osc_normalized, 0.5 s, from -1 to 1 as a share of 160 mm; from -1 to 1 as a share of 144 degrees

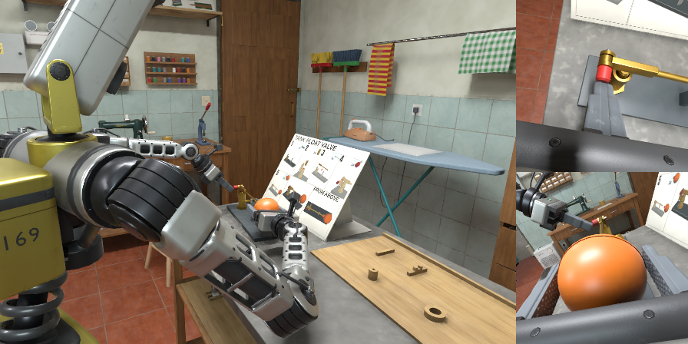R 589 -22 90, 53 85 0, 84 -52 -17, 88. L 680 201 90, 60 -36 -72, -52 -86 0, 0. Base. Camera -220 -601 472, 77 58 -26, 60 -80 1

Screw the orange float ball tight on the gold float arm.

[0.002, -0.002, -0.002, -0.153, -0.246, 0.000, -0.47, 0.000, 0.000, 0.000, 0.000, 0.000, 0.000, 0.99, 0.000, 0.000, 0.000]
